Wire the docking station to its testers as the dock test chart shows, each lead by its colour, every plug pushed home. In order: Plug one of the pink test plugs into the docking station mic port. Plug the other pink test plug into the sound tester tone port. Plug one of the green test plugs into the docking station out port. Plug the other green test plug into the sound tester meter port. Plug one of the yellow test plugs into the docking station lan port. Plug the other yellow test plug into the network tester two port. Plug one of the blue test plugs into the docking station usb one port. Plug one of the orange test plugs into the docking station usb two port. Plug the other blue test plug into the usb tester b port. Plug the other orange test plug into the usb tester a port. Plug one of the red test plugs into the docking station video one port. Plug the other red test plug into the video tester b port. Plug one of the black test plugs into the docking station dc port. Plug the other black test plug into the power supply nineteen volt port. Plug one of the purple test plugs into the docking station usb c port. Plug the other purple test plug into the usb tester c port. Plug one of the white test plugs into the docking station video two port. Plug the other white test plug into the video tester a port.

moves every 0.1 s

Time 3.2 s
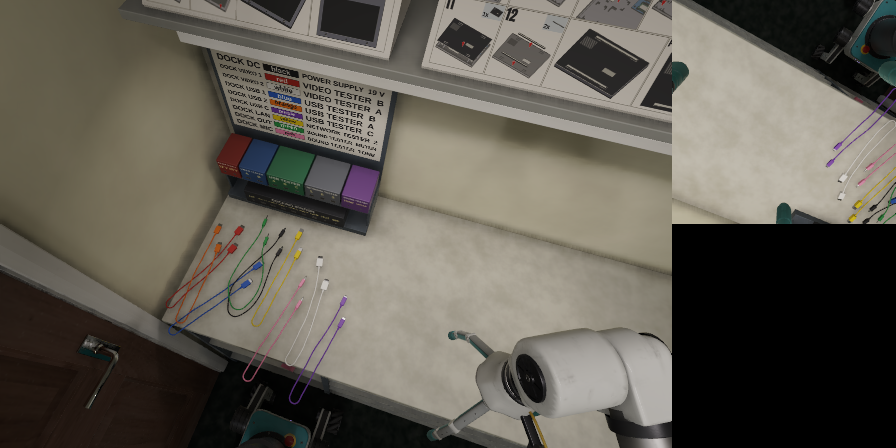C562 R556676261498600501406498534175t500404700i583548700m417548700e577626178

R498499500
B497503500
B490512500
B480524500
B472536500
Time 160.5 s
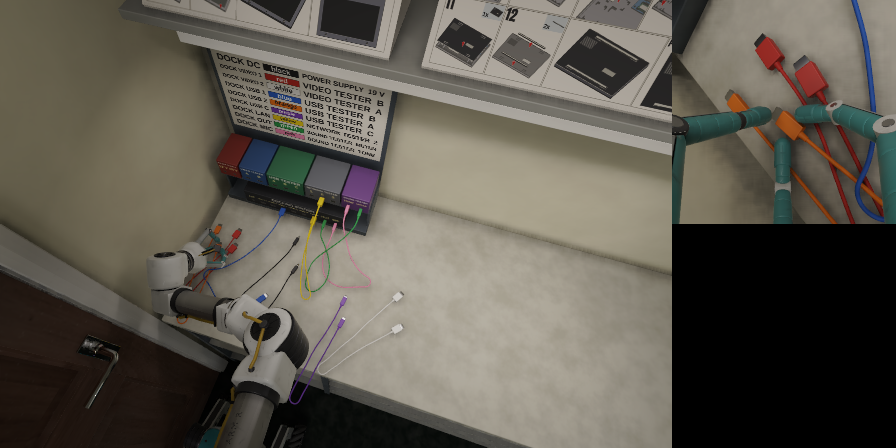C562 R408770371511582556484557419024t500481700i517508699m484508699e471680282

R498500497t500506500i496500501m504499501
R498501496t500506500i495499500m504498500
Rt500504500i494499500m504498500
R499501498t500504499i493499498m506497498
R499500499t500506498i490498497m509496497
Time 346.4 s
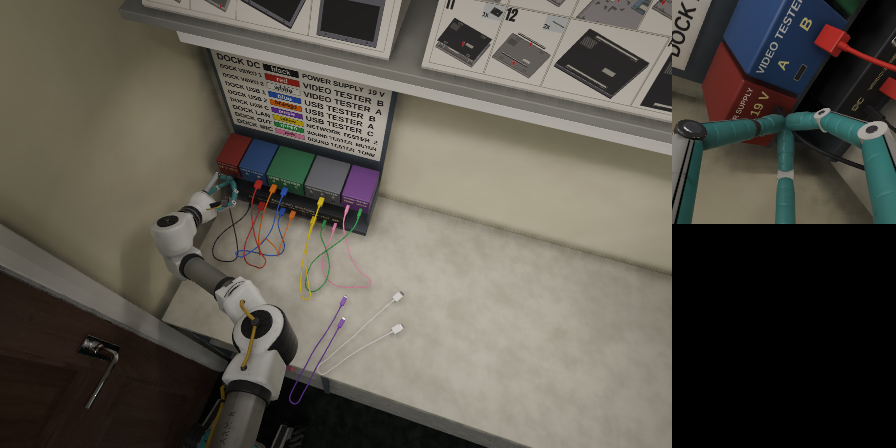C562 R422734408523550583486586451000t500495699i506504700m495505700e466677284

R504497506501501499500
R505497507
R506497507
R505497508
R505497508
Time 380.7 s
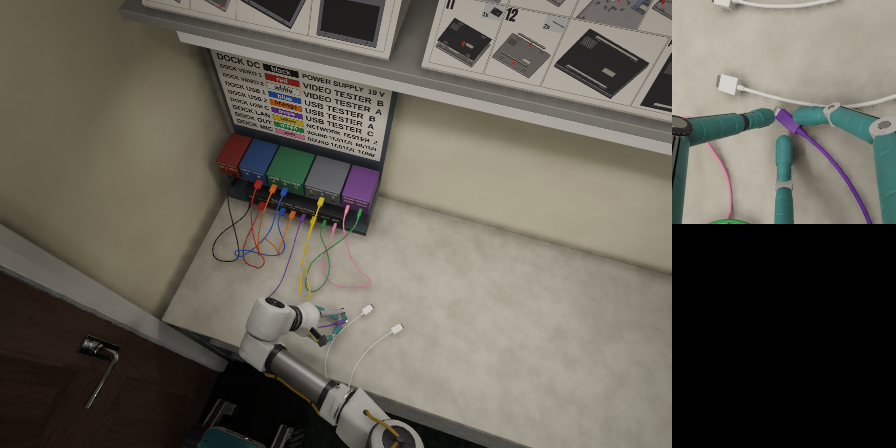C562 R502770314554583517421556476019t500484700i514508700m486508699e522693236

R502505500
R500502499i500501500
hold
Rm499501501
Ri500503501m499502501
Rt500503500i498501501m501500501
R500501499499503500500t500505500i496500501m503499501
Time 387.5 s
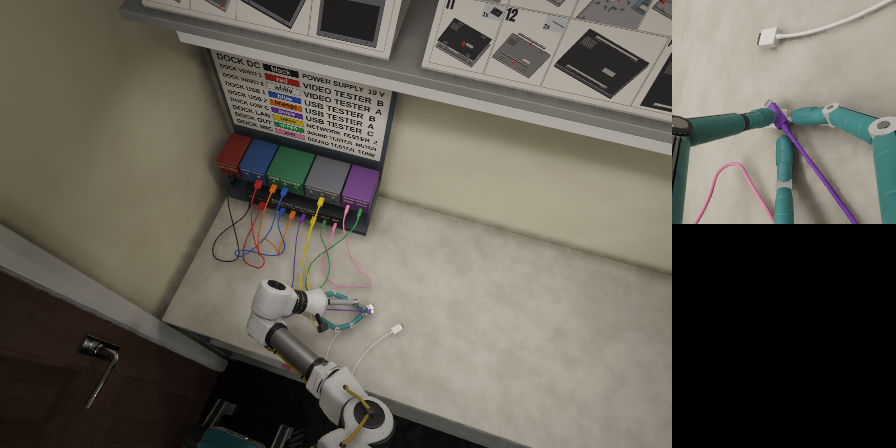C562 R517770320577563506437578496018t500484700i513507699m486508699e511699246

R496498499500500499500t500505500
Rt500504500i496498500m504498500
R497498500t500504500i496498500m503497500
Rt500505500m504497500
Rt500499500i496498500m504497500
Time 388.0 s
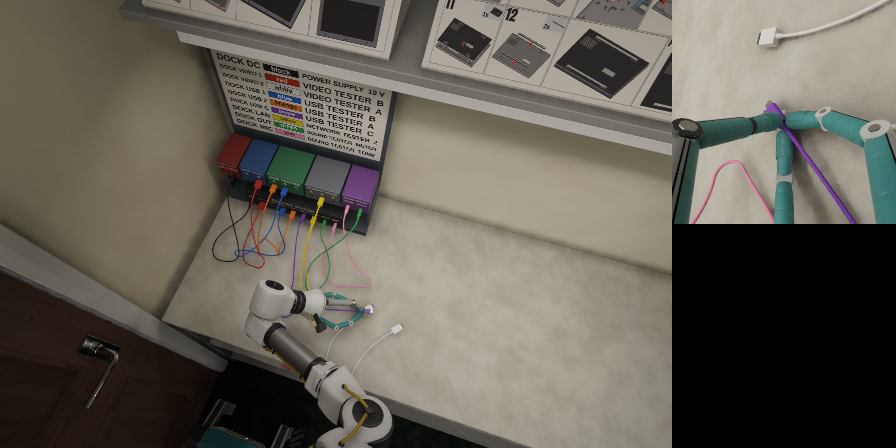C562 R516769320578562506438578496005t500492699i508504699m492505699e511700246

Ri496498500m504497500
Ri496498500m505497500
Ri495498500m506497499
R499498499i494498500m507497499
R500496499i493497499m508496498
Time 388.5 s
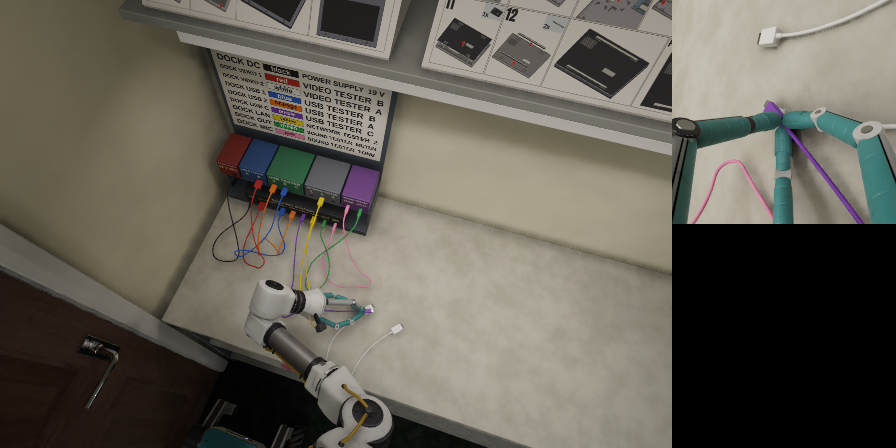C562 R516769320578562506438578496003t500490699i506502701m493503701e510700246

R501493499t500504499i493498497m508496497
R500490500t500505499i491497496m510496496
R499487500t500505499
R498486500
R498484499
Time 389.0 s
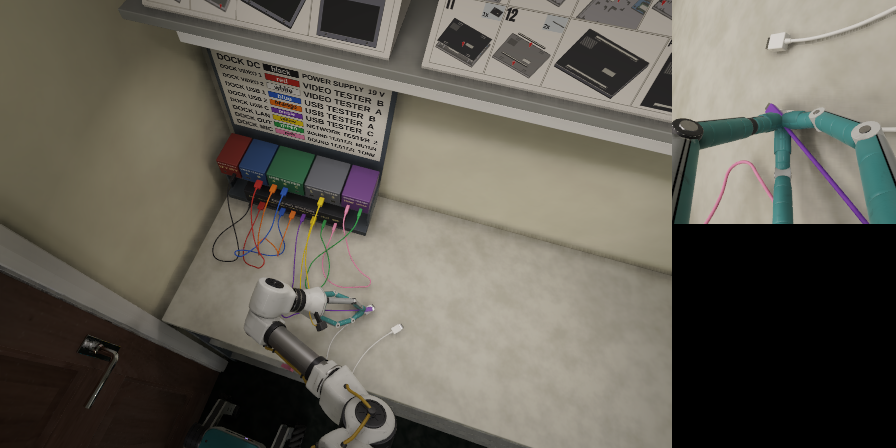C562 R517766321578562506438578496000t500492699i505501701m494502701e512698246

R492484498
R486485497
R486489498
hold
hold
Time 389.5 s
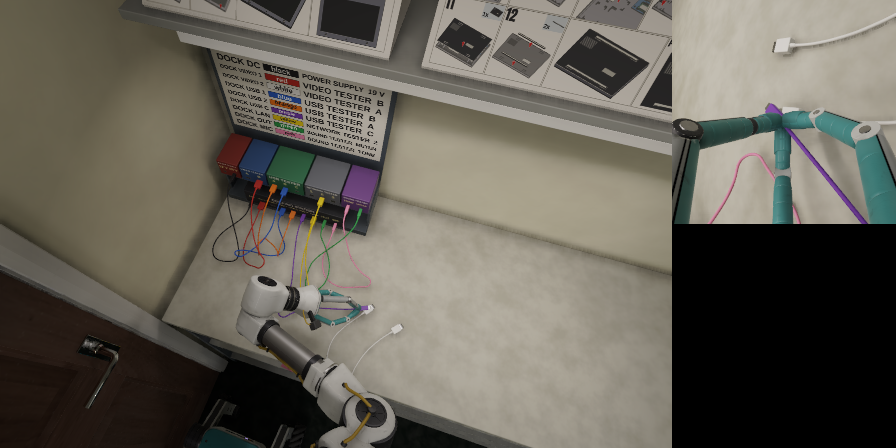C562 R513761320578562506438578496000t500492699i505501701m494502701e512698247

hold
R486493496500493499500
R474488492500485499500
R465485488500479499500e514492490
R464485485501478499500t500504499
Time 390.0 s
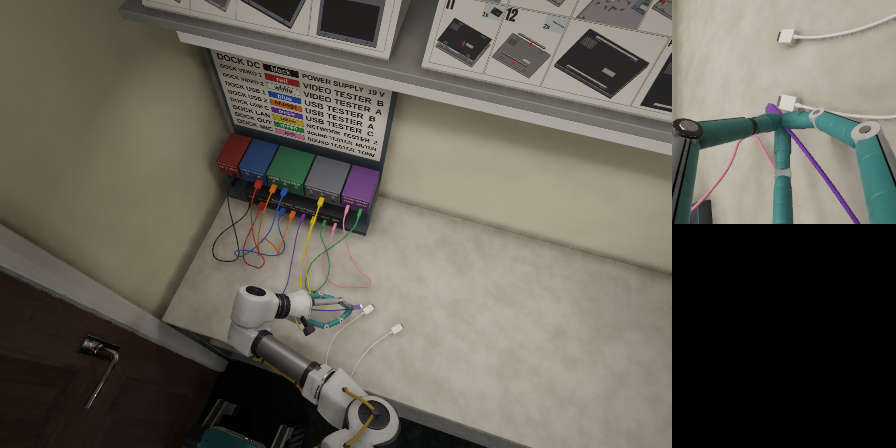C562 R506758319577562517439579488000t500492699i505501701m494502701e514697245

R465485486501477498500m510496496
R465485487500477498500
R466484489500477498500
R466483493500477499500i490496496
R465482498501477499500
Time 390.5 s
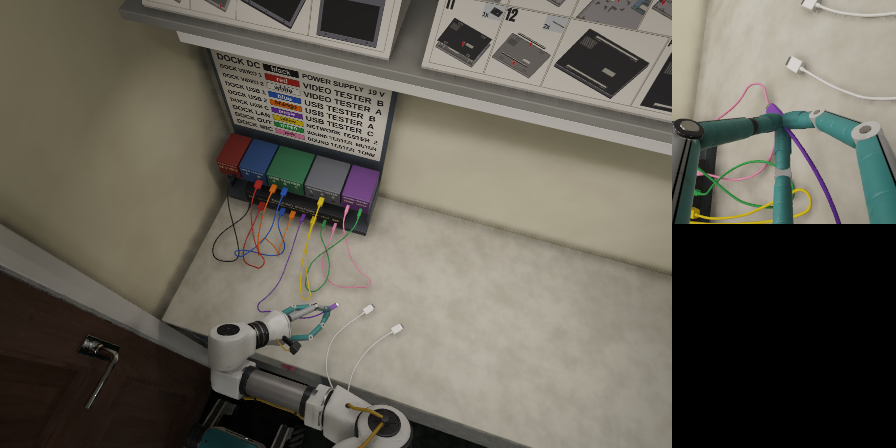C562 R493752316569560540448580470000t500493699i505501701m495502701e519693241

R462480504501477499500
R461478511501478499500
R460476517501478499500
R460475519502477499500e503480510
R460474520502477499500
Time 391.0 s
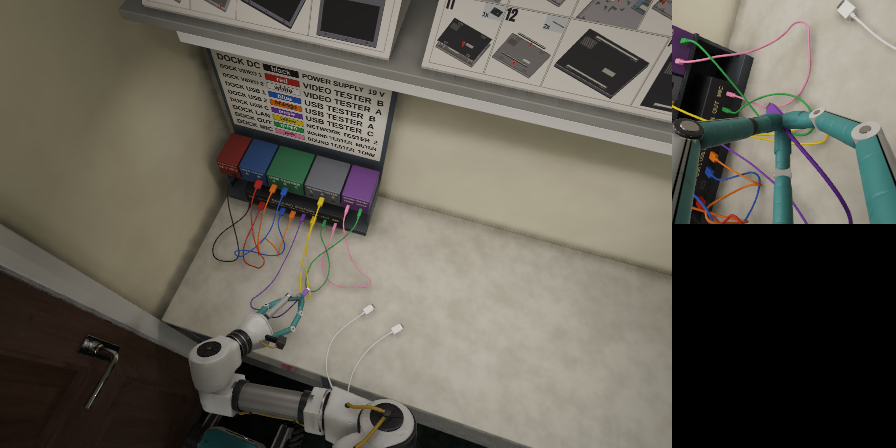C562 R474742323550558564464581455000t500493699i505501701m495502701e520688244

R461475520502477499500
R463475523502477499500
R469478531502480499500
R478480540501484499500
R489486551501491499500i491497497
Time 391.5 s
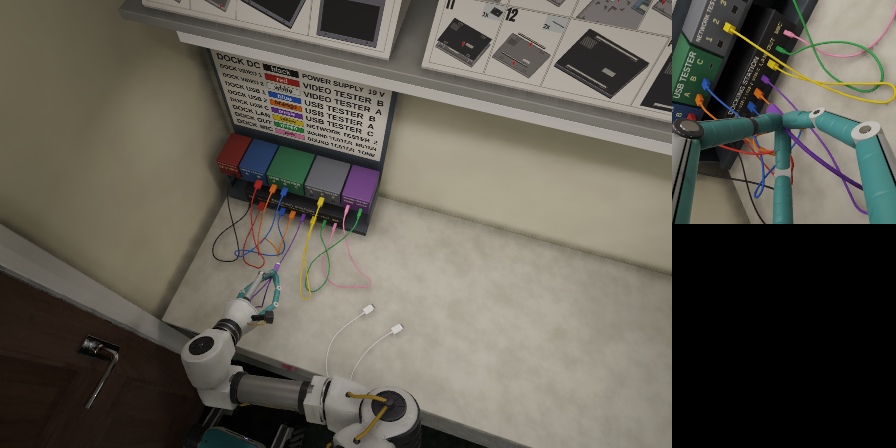C562 R458732336528556578481583448000t500493699i505501701m495502701e520679249

R500492558
R508495562e493486515
R514496564501499500500i490496496e493486514
R518496564m510495496e492489513
R520499562e491492512
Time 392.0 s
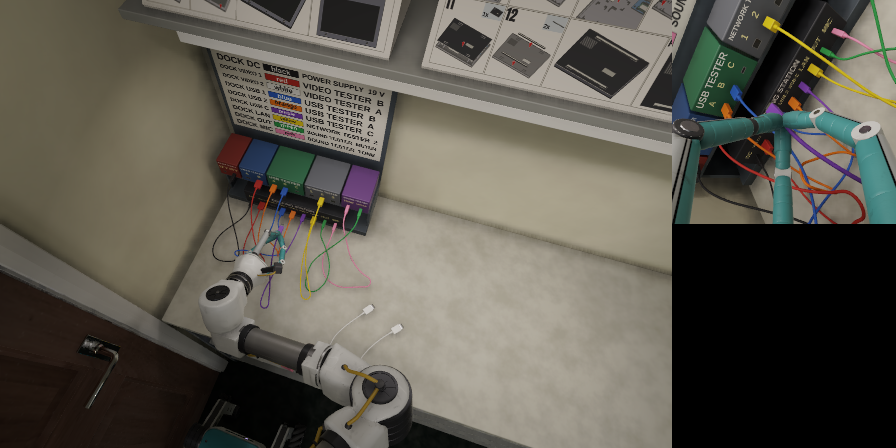C562 R461730360526555579483584448000t500493699i505501701m495502701e516673257

R518502556501500500500e489497512
R513504549e487498513
R509505539
R505504531
R502504522
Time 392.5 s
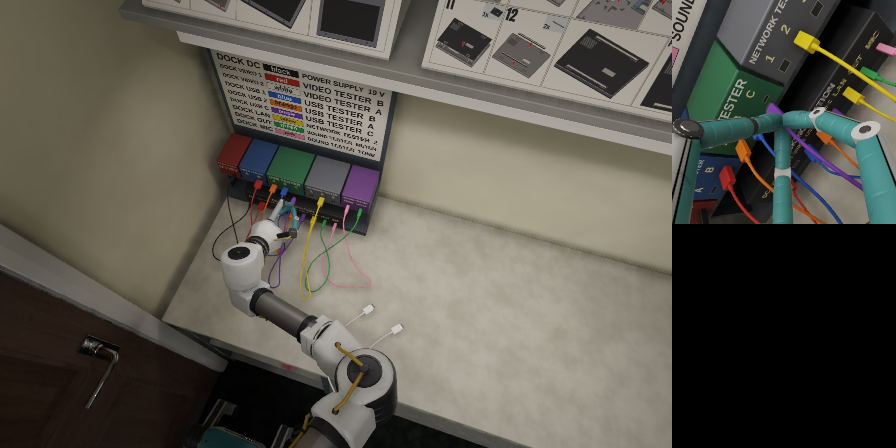C562 R468732384526554580483584448000t500493699i505501701m495502701e510672263

R501503515i491497496m510496496
R500502508
hold
R499499500501499500500
hold
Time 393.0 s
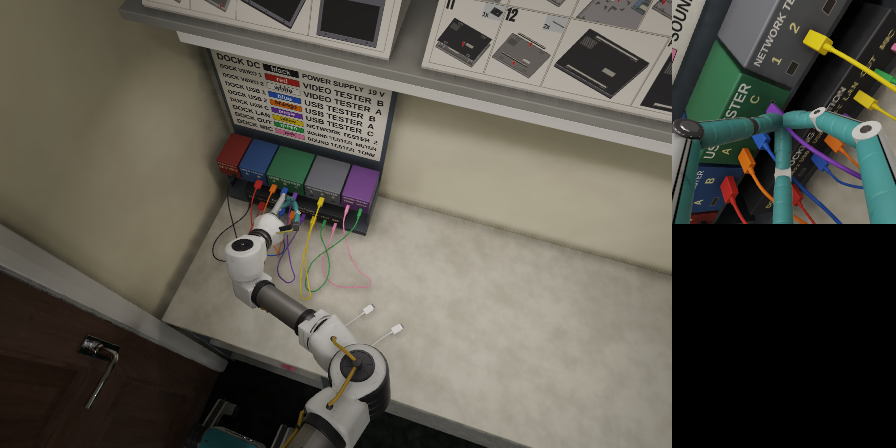C562 R469733389526554580483584449000t500493699i506501701m495502701e508673265

R499499499
hold
hold
hold
hold
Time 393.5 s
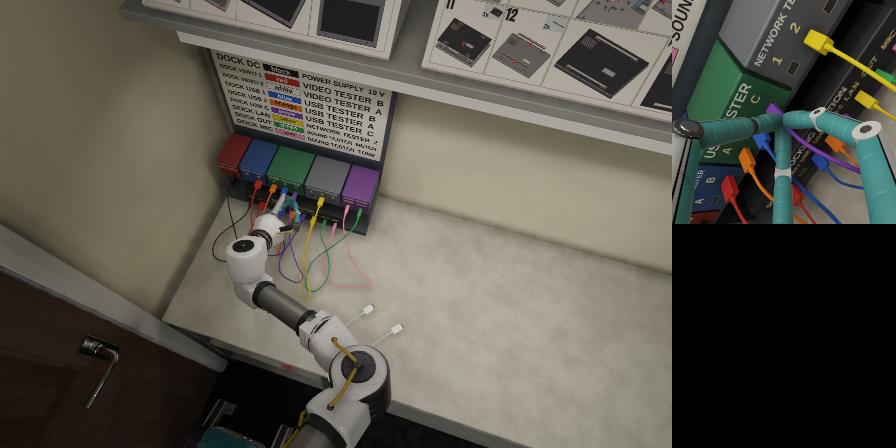C562 R469733389525554581484584449000t500493699i506501701m495502701e508673264

R497503501501502498500
R496507502503503496500
R495508503503503496500
R497505504
R499501504
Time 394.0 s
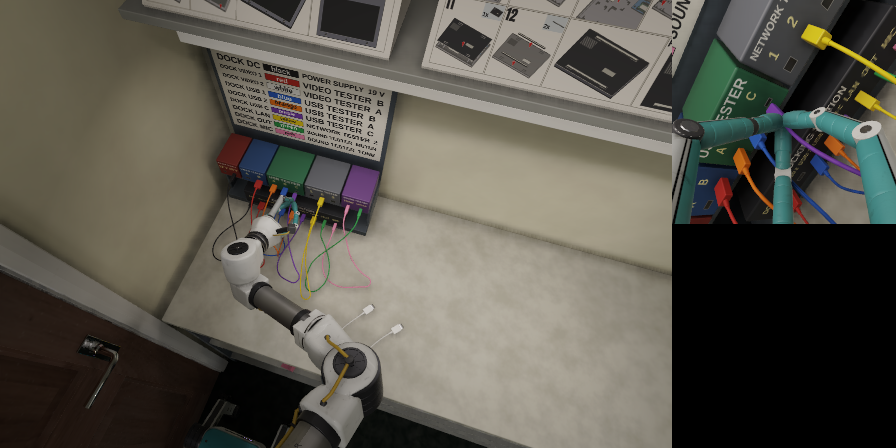C562 R468735390530550581485586452000t500493699i506501701m495502701e505676266

R500500503
R500500502
R500499503
R500499504m509495496
R500498505
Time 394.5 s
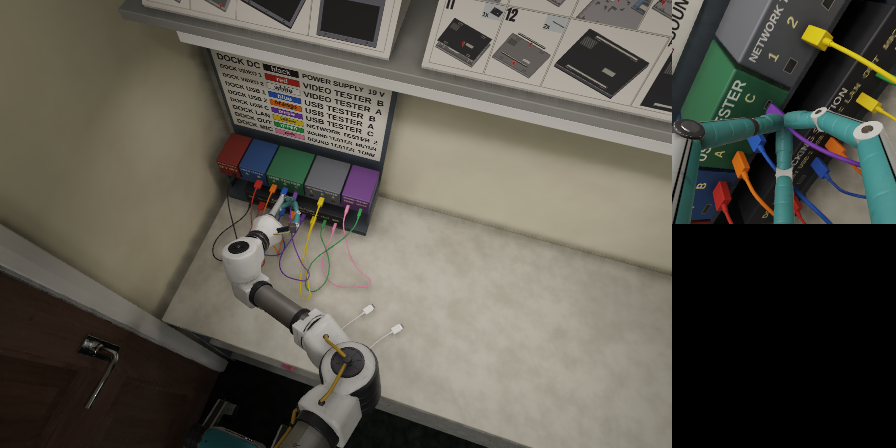C562 R468736391530550581485586452000t500494699i506502700m495503701e504676266

Rt500503499i489495496m510494496
R500498504
hold
hold
hold
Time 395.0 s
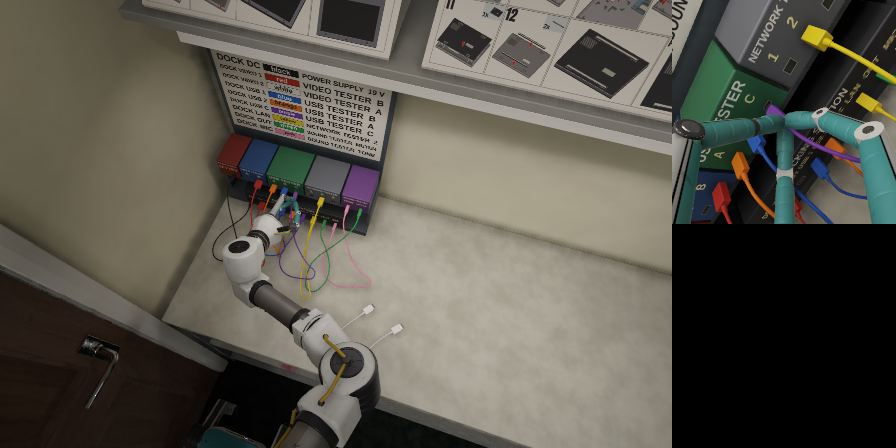C562 R469736391530551581485586451000t500495699i506503701m495504701e504676267

R498497499
R497496495500500500500
R497493493497503502500
R498490493494505503500i490496497m509495496
R498490497494504503500t500503499
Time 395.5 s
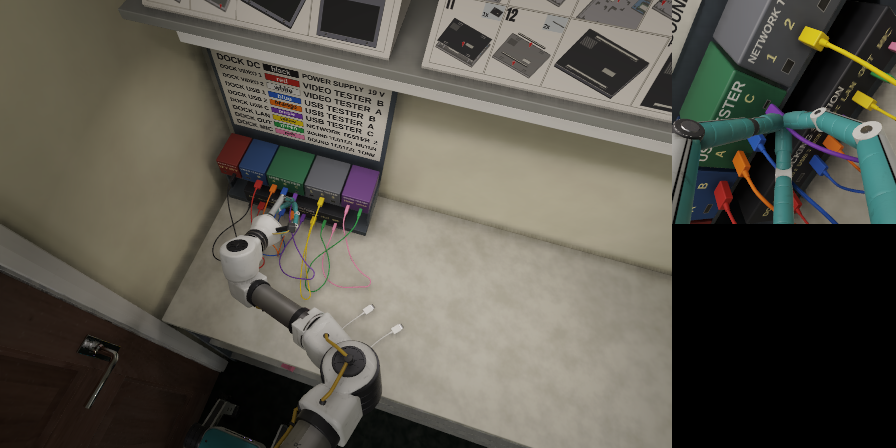C562 R468734389531554579482584449000t500493699i505502701m495503701e504675267

R499495501
R499501503
R499502504
R500502504
R500501505
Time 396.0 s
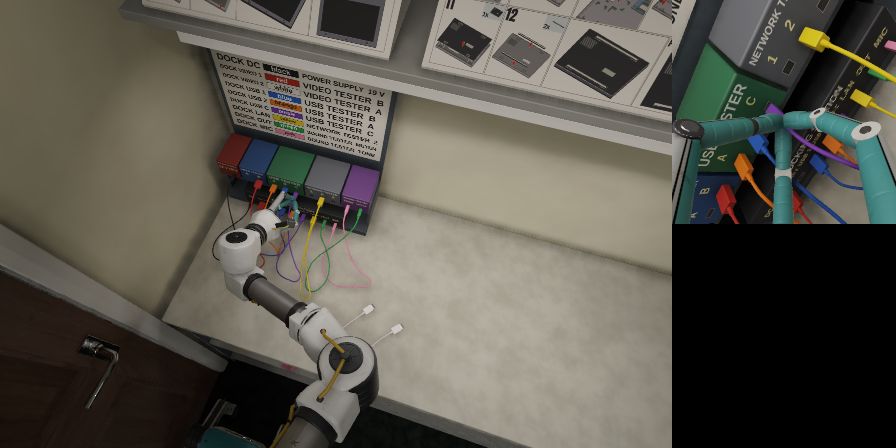C562 R468734390531557576480582447000t500493699i505501701m495502701e503674268

R500500504
R500499504
hold
Ri490495496m510494496
Rt500503499
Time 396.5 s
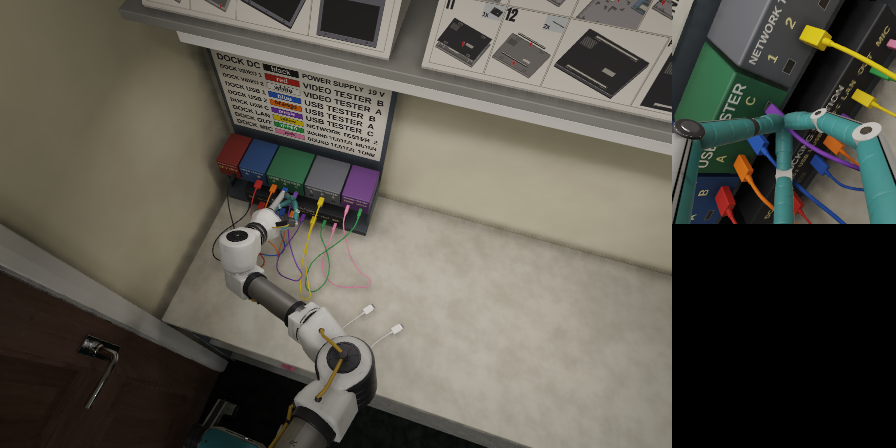C562 R468735391531557576480582447000t500494699i505503701m494503701e503674268

hold
hold
R501498502
hold
R500498502500501497500
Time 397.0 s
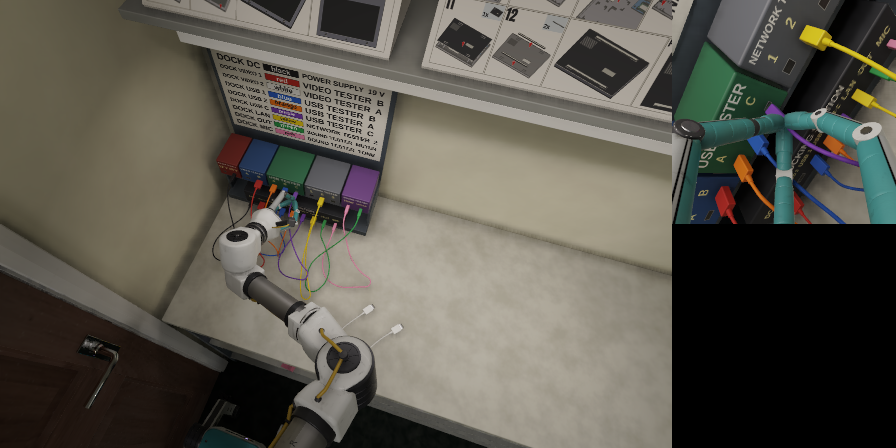C562 R468735391531557576480582447000t500494699i505503701m495503701e503674268

R499498502498501492500
R498498503496500487500
R498498503495500484500
R499498503496500484500
R498498503497500487500
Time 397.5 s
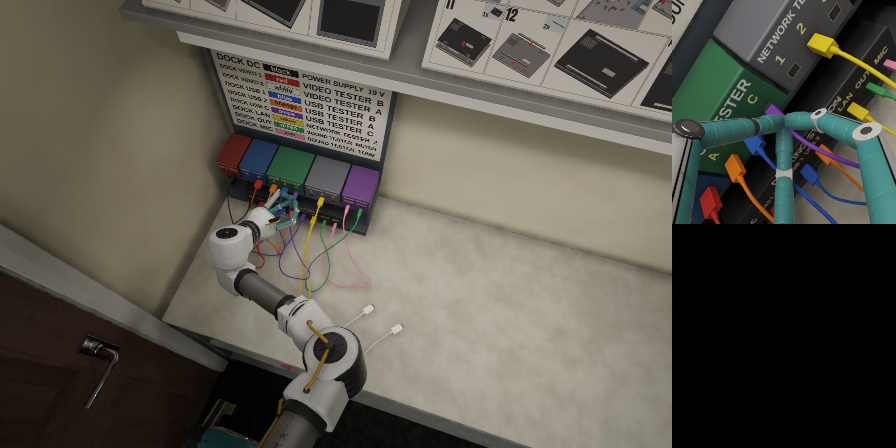C562 R468735391541555573494581442000t500494699i505503701m495503701e497672273

R499498503
R501498503500500499500
R502497502501501503500e503497499
hold
R502498502501500501500
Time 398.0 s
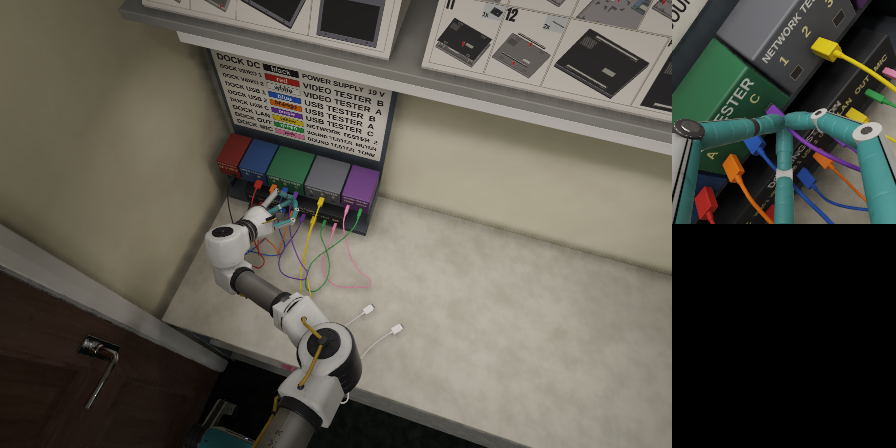C562 R468734391543554572496581441000t500494699i505503701m495504701e496671274

hold
hold
R501498502
hold
R501498503
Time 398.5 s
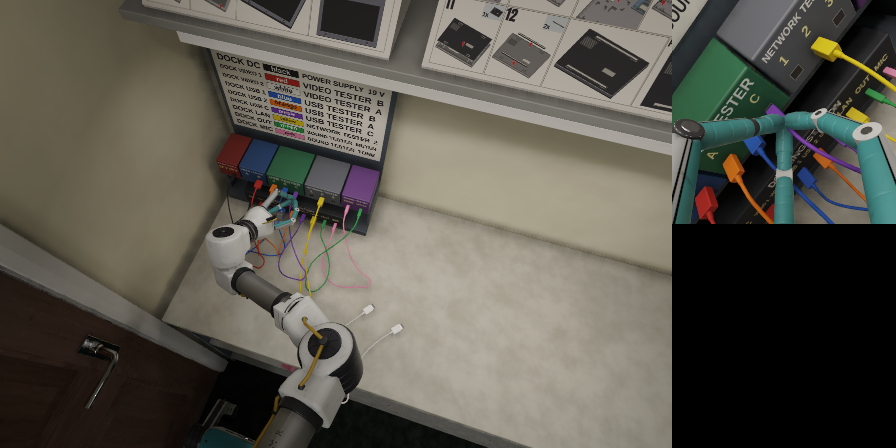C562 R468734391542554572496581441000t500494699i505503701m495504701e496671274

R502499505
R503499506501500502500
R504498507502500504500
R504497507501501501500
R504497507499501494500
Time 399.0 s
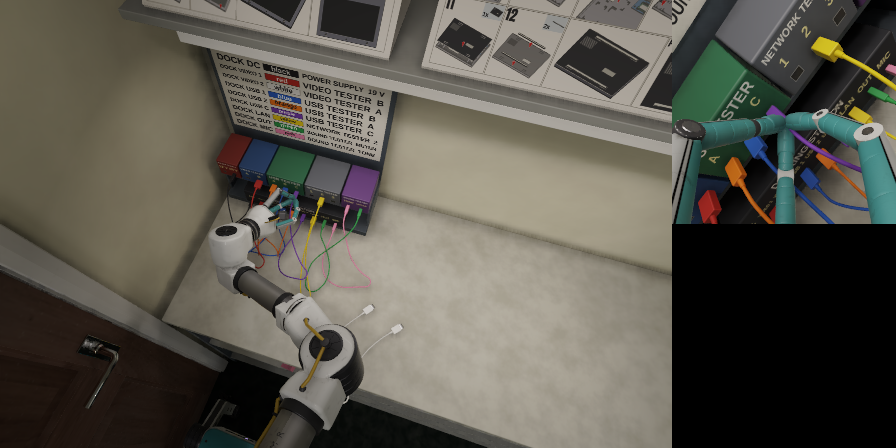C562 R469735392541555573494581442000t500495698i505504701m495505701e496672273

R502497507
R503497507500500497500
R504497507502500502500
hold
hold
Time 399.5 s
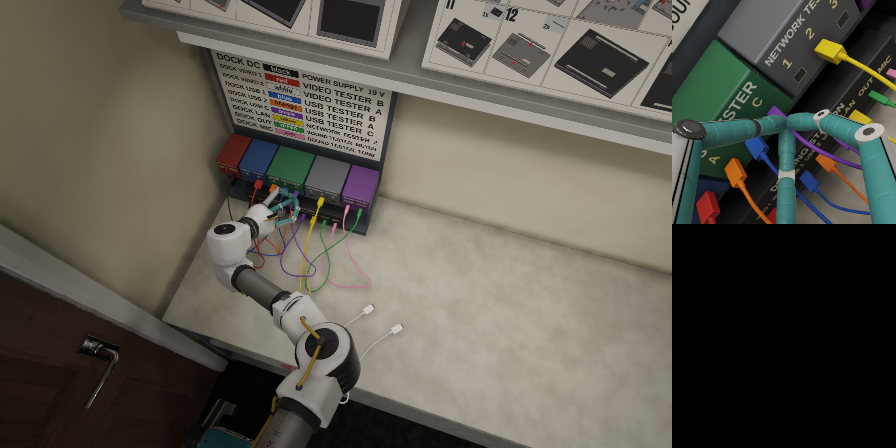C562 R469734393542555572496581441000t500496698i506505701m495506701e495671274

hold
hold
R502499503t500500499i491492496m508492497
R501500501t500495501i498497497m501496498
R500500498t500488501i507502498m492502499
R498499496t500486502i512506499m487505500
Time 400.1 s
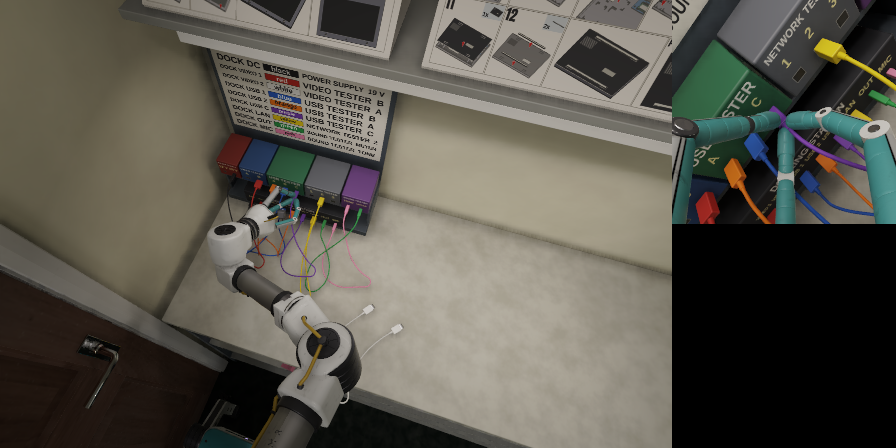C562 R469735393542554573496581442010t500487699i509505699m492506699e495672274

R497496493t500490501i512506500m486506501
R495493490i506504500m489505500
R494486489i501501500m493503500
R493482490
R494485493m501500500
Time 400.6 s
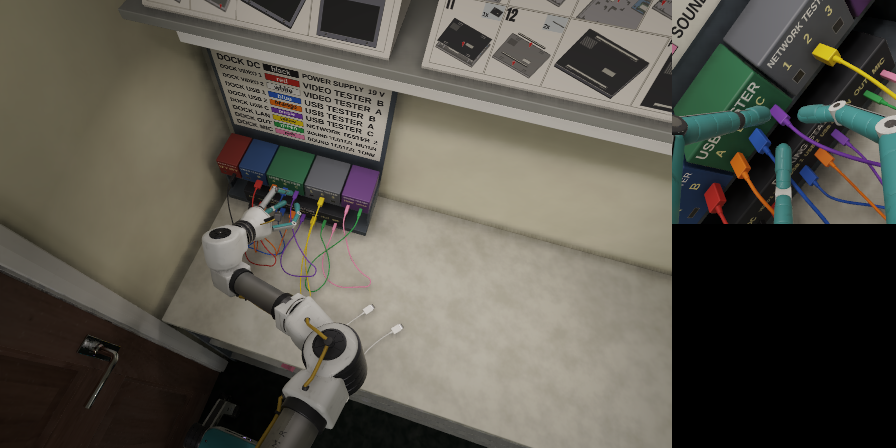C562 R467730389542554573496581442031t500480700i518510699m478512700e498670273

Rm503499500
hold
Rm502499500
hold
hold
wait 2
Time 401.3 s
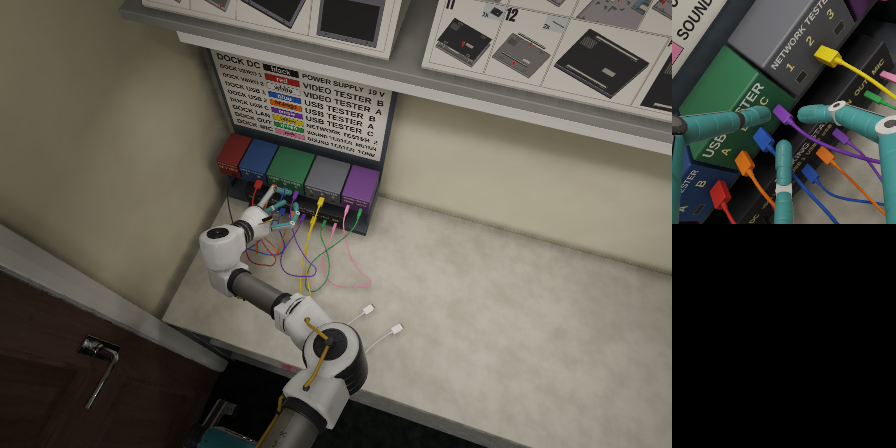C562 R467730389542554573496581442028t500480700i518510699m482510699e498669273

R498494486500502501500t500503500i498498500m502499500
R499490471501504502500t500504499i496497499m505497499
R501485455501507503500t500514495i483490494m517490494e520495488
R504484446501509503500t500501500i499500500m501500500
R507487442501510503500t500507498i491495497m508495497
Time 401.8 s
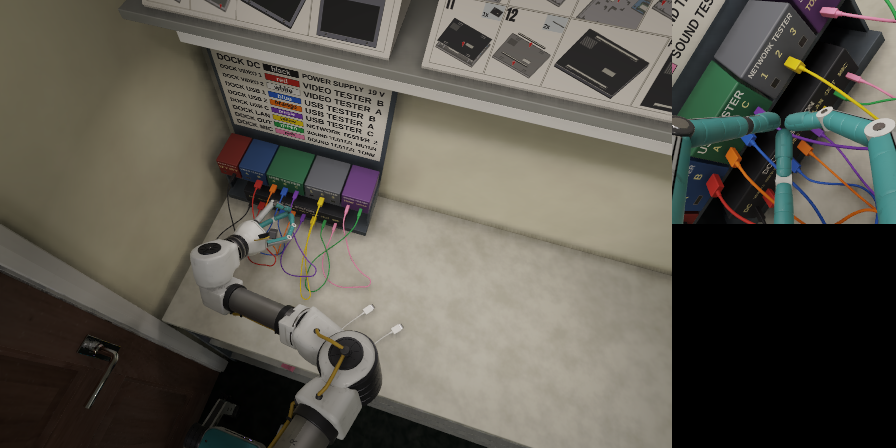C562 R468726376545555570490582443004t500490697i507504696m493504696e504668269

R510493440501510504500t500494502i508504503m493504503
R514499441501511504500i505503502
R518505443501511504500t500494502
R522510446501511504500
R525515447501511504500
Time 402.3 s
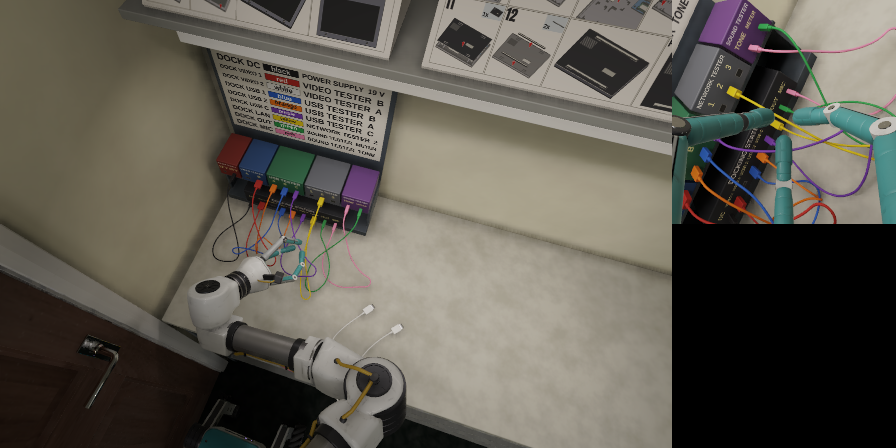C562 R476727348552557564475582448019t500484699i514508699m486508699e514672259

R527517445501511504500
R528519443501510504500e525511465
R529522444501510504500
R530525447501510504500
R531532453500511504500
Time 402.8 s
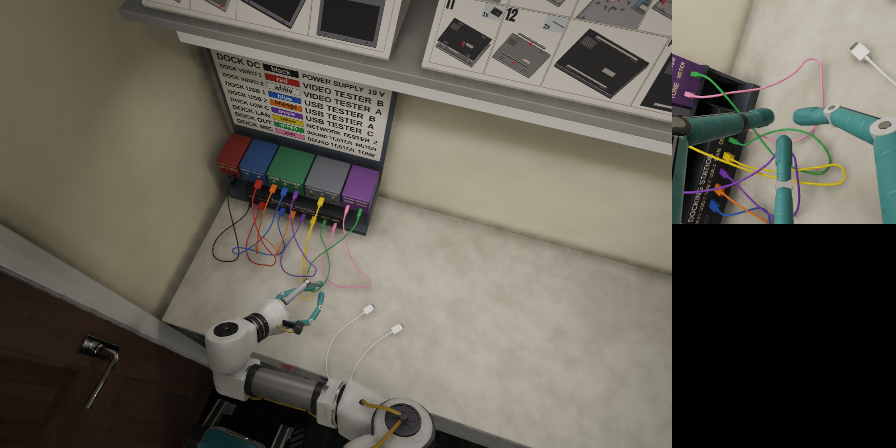C562 R490737323557559556462580454019t500483699i514508699m486508699e525678243

R531538460500511503500
R528543471501510503500
R525544479501509503500
R520538486501507503500
R515531490500506503500
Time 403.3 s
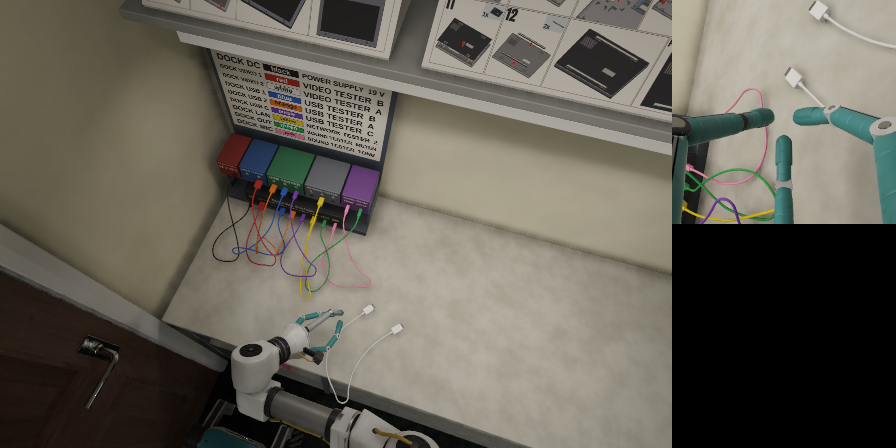C562 R501755312562562549452579461019t500483699i514508699m486508699e529685231

R509518494
R504508497
hold
hold
hold
R507504505
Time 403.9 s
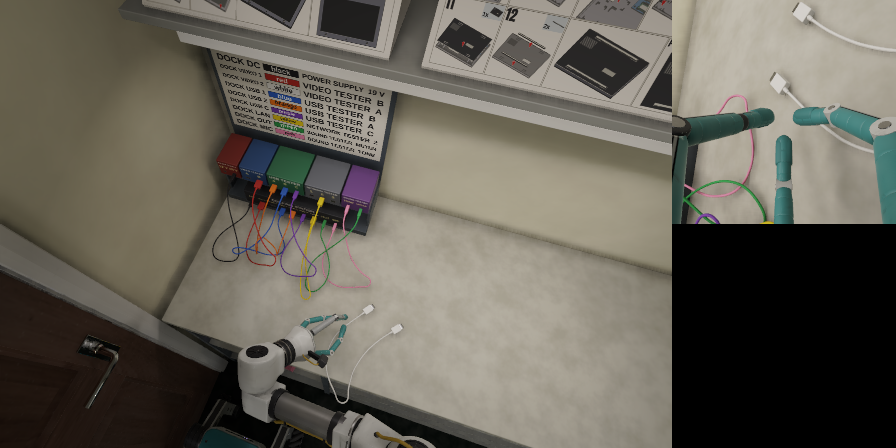C562 R503759311562563547450578462019t500483699i514508699m486508699e529686229

R516510510500501500500e503495498
R525515515e504495496
R527517516501502500500e503495498
R525516514e502498497
R521514512
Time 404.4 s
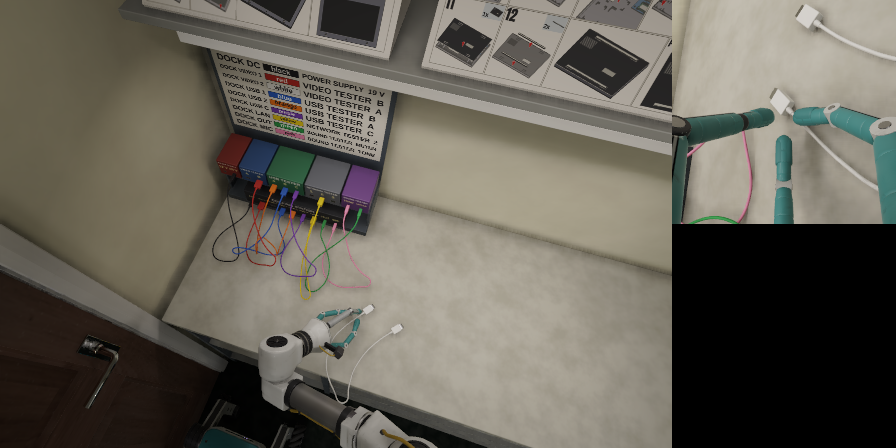C562 R514766317563562546449578464019t500483699i514508699m486508699e530685229

R515512509500500500500
R511510507
R507509505
R504507503
R502504501
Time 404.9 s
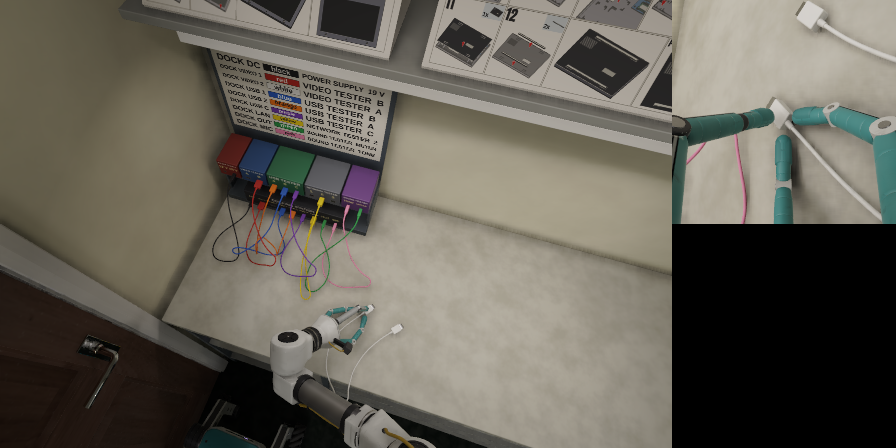C562 R519770319563562546449578464018t500483699i514507699m487507699e529686229

hold
Rm499502501
Ri501503501
Rm499503501
Rt500502500i499501501m501501501
R500502500t500504500i497500501m503500501
R500503499t500504501i496500501m504499501
R500503499t500504500i496499500m504499500
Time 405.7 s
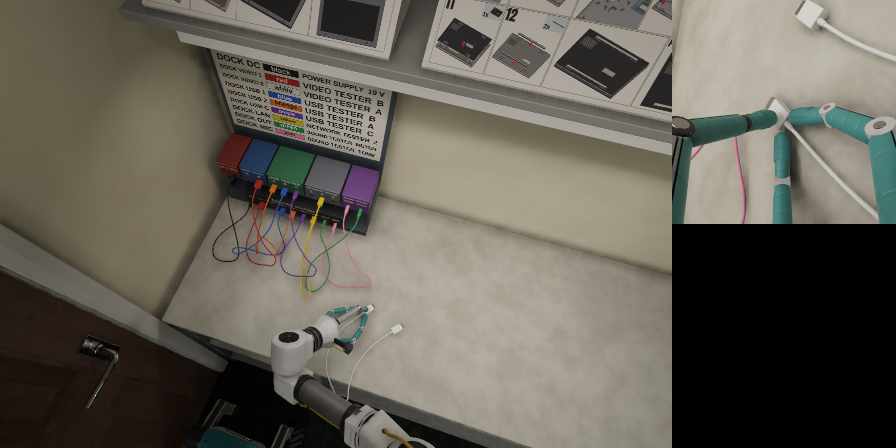C562 R519771320563562546449578464012t500487700i511504699m489504699e529686229

Rt500505500i495500500m505499500
Rt500506499i495500500m505500500
Rt500505500i495500500m505500500
Rt500502499i497501499m504501499
Rt500505498i492498497m508498497
